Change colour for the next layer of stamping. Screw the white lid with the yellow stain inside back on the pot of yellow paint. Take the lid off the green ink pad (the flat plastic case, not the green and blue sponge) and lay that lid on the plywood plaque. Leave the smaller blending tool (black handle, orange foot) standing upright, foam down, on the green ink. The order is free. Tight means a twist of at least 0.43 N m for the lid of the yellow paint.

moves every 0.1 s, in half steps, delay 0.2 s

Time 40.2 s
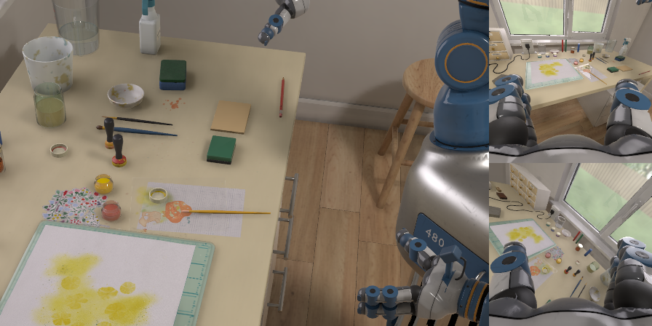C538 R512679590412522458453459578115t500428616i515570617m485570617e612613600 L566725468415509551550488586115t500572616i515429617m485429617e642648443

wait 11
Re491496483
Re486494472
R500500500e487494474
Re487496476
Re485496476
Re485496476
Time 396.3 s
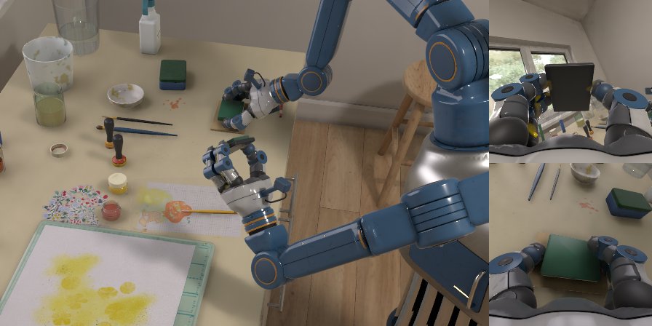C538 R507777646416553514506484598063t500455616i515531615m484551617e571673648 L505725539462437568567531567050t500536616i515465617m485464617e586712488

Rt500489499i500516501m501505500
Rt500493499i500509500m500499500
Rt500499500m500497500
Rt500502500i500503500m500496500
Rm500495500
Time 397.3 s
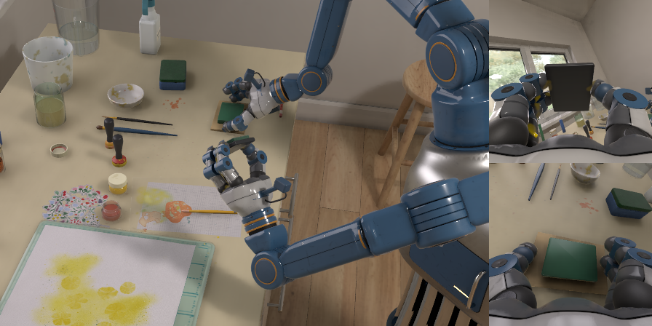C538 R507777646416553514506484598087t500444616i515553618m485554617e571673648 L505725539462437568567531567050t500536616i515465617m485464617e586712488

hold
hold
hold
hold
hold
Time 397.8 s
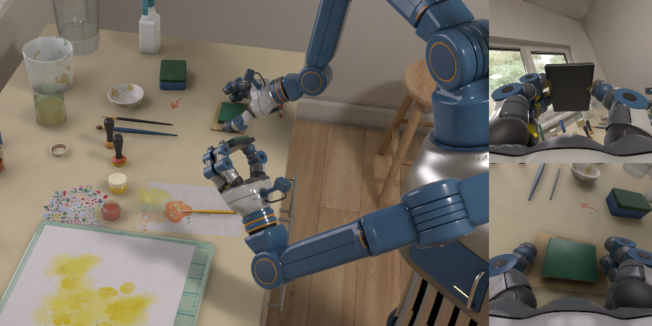C538 R507777646416553514506484598087t500444616i515553618m485554617e571673648 L505725539462437567567531567050t500536616i515465617m485464617e586712488

hold
hold
hold
hold
hold
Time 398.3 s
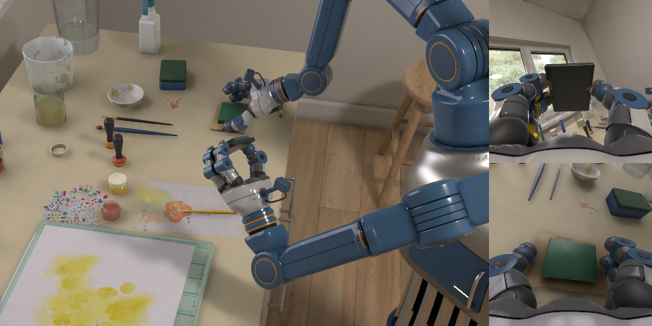C538 R507777646416553514506484598087t500444616i515553618m485554617e571673648 L505725539462437567567531567050t500536616i515465617m485464617e586712488

hold
hold
hold
hold
hold
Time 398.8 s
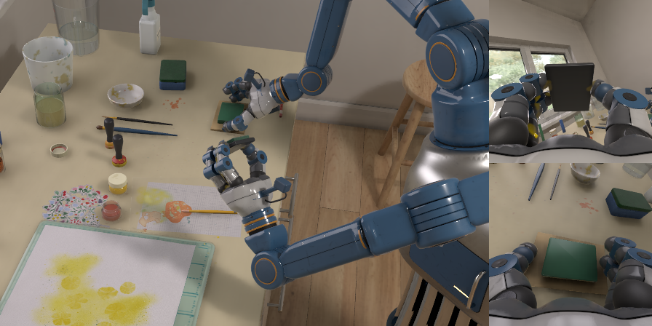C538 R507777646416553514506484598087t500444616i515553618m485554617e571673648 L505725539462437567567531567050t500536616i515465617m485464617e586712488

hold
hold
hold
hold
hold
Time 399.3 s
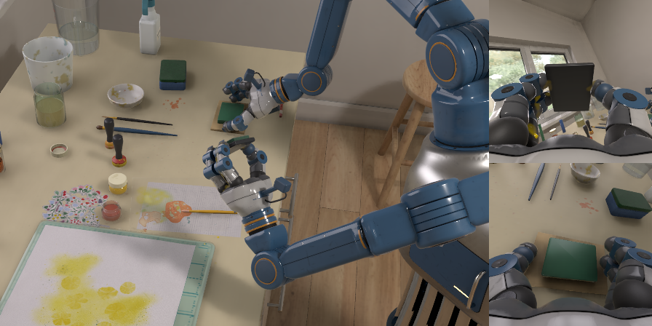C538 R507777646416553514506484598087t500444616i515553618m485554617e571673648 L505725539462437567567531567050t500536616i515465617m485464617e586712488

hold
hold
hold
hold
hold
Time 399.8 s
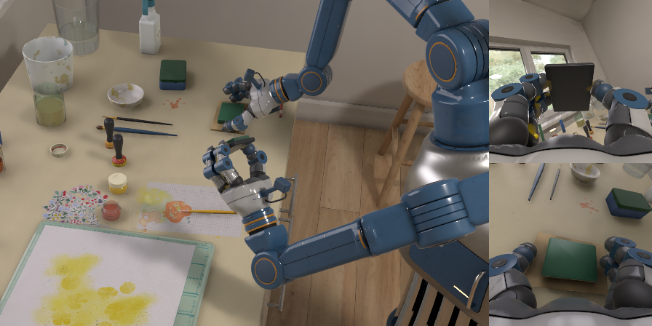C538 R507777646416553514506484598087t500444616i515553618m485554617e571673648 L505725539462437568567531567050t500536616i515465617m485464617e586712488

hold
hold
hold
hold
hold
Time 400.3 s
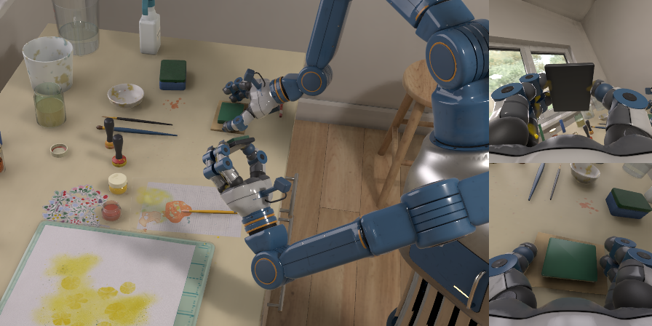C538 R507777646416553514506484598087t500444616i515553618m485554617e571673648 L505725539462437567567531567050t500536616i515465617m485464617e586712488

hold
hold
hold
hold
hold
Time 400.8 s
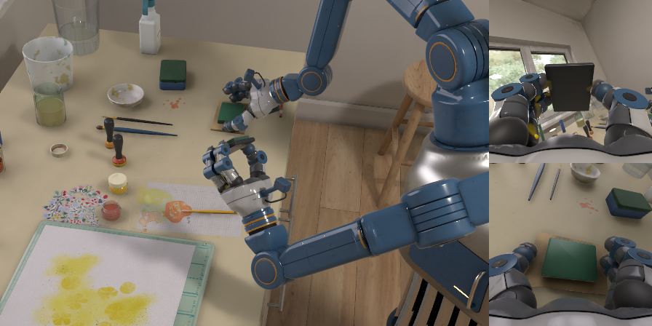C538 R507777646416553514506484598087t500444616i515553618m485554617e571673648 L505725539462437567567531567050t500536616i515465617m485464617e586712488

hold
hold
hold
hold
hold
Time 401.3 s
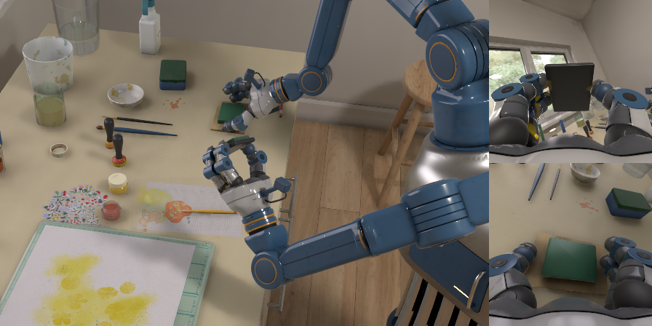C538 R507777646416553514506484598087t500444616i515553618m485554617e571673648 L505725539462437567567531567050t500536616i515465617m485464617e586712488

hold
hold
hold
hold
hold
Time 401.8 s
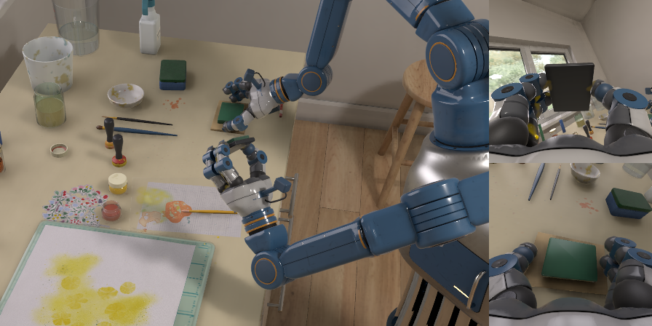C538 R507777646416553514506484598087t500444616i515553618m485554617e571673648 L505725539462437567567531567050t500536616i515465617m485464617e586712488

hold
hold
hold
hold
hold
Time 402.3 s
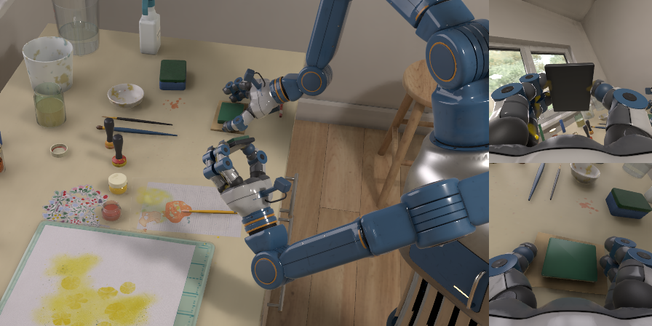C538 R507777646416553514506484598087t500444616i515553618m485554617e571673648 L505725539462437568567531567050t500536616i515465617m485464617e586712488

Lt500486495i501511497m499512497
hold
hold
hold
hold
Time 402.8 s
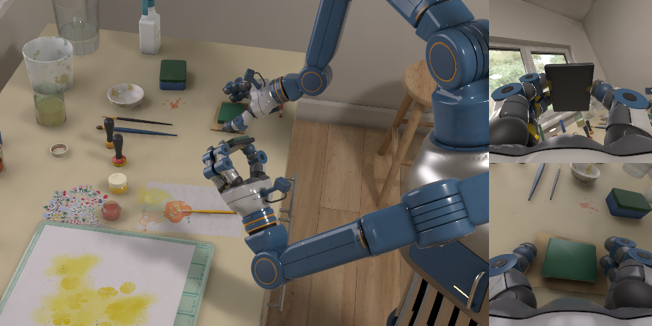C538 R507777646416553514506484598087t500444616i515553618m485554617e571673648 L505725539462437568567531567049t500536616i515465617m485464617e586712488

hold
hold
hold
hold
hold
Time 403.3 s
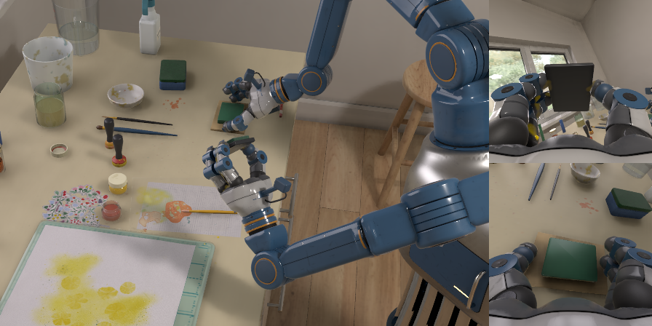C538 R507777646416553514506484598087t500444616i515553618m485554617e571673648 L505725539462437567567531567049t500536615i515465617m485464617e586712488

hold
hold
hold
hold
hold
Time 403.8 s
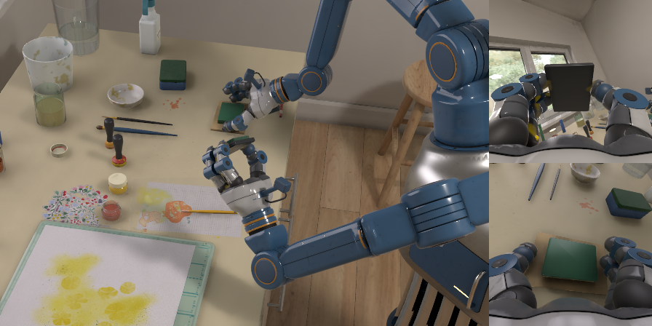C538 R507777646416553514506484598087t500444616i515553618m485554617e571673648 L505725539462437567567531567049t500536615i515465617m485464617e586712488

hold
hold
hold
hold
hold
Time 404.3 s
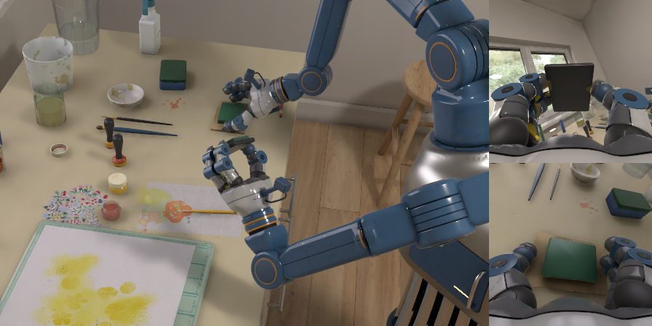C538 R507777646416553514506484598087t500444616i515553618m485554617e571673648 L505725539462437567567531567049t500536615i515465617m485464617e586712488

hold
hold
hold
hold
hold
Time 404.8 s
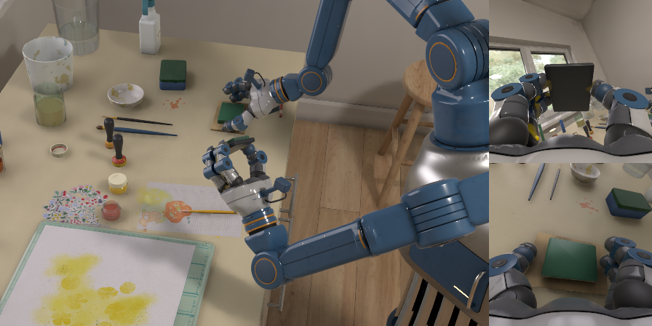C538 R507777646416553514506484598087t500444616i515553618m485554617e571673648 L505725539462437567567531567049t500536615i515465617m485464617e586712488

hold
hold
hold
hold
hold
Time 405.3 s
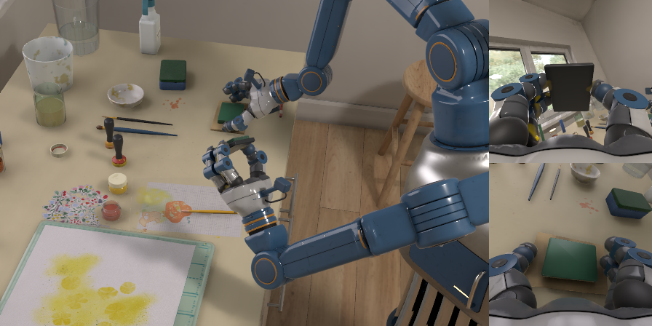C538 R507777646416553514506484598087t500444616i515553618m485554617e571673648 L505725539462437567567531567049t500536615i515465617m485464617e586712488

hold
hold
hold
Li500511497m501512497
hold
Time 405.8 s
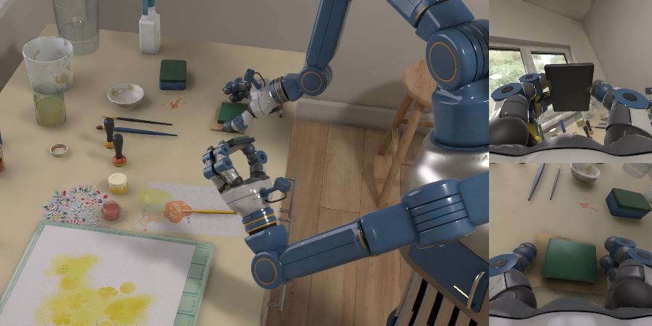C538 R507777646416553514506484598087t500444616i515553618m485554617e571673648 L505725539462437567567531567049t500536615i515465617m485464617e586712488

hold
hold
hold
hold
hold
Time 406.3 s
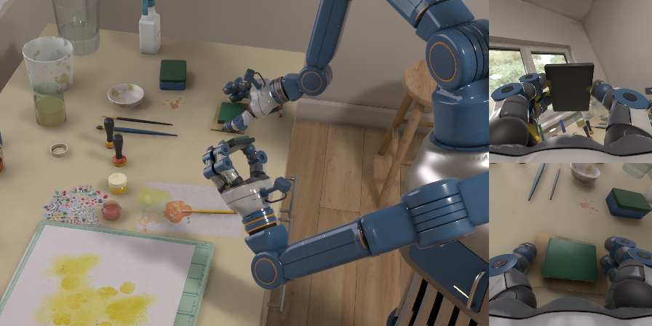C538 R507777646416553514506484598087t500444616i515553618m485554617e571673648 L505725539462437567567531567049t500536615i515465617m485464617e586712488

hold
hold
hold
hold
hold
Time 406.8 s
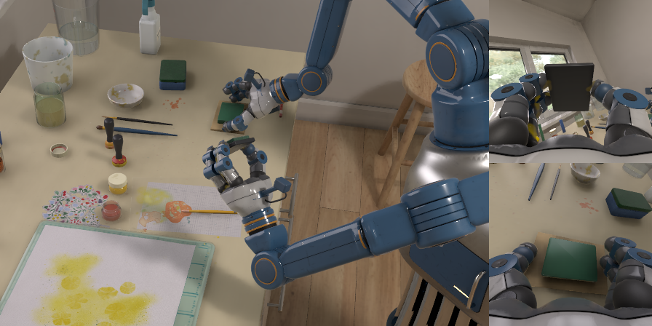C538 R507777646416553514506484598087t500444616i515553618m485554617e571673648 L505725539462437567567531567049t500536615i515465617m485464617e586712488

hold
hold
hold
hold
hold
